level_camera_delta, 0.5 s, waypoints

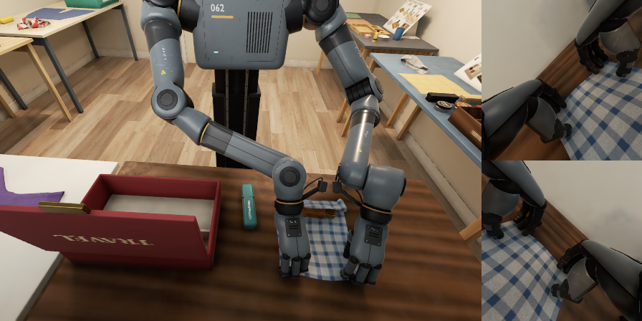R 147 565 248, 1 100 -2, 7 -2 -100, 32, tips 17 23 123, 26 71 125, 6 71 125, -15 71 121. L 283 566 236, 0 100 -1, 28 1 96, 32, tips 16 -23 123, 26 -71 125, 6 -71 124, -15 -71 121. Base. Camera 582, 2 69 73, 100 -3 0

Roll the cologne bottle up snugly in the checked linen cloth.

R499507500498499500497t500502501i500496500m500497500r500498500 L501505499499500501496t501497501i500503500m500502500r500504500 B500500500
